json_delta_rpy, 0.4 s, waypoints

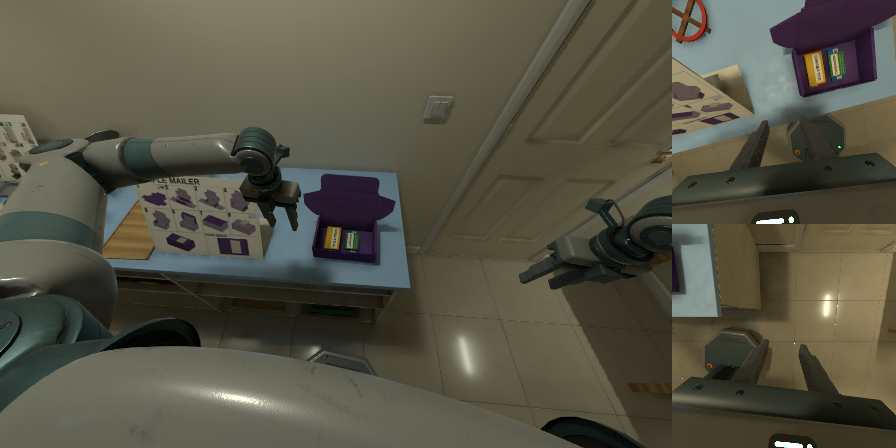R 435 -434 238, 7 0 -100, -1 -100 0, 56. L 467 238 242, 7 1 -100, 0 -100 -1, 56. Base. Head 12 54. Camera 127 9 766, 57 13 -81, 21 -98 0

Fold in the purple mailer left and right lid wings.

{"right": {"position": {"x": 0.2, "y": 2.6, "z": 1.1}, "rotation": {"roll": -0.1, "pitch": 0.0, "yaw": 0.0}}, "left": {"position": {"x": 0.0, "y": 2.7, "z": -0.7}, "rotation": {"roll": -0.2, "pitch": 0.0, "yaw": 0.0}}, "base": {"forward": 4.4, "left": -30.8, "turn_left": 0.6}, "head": {"pan": -0.1, "tilt": -0.1}}
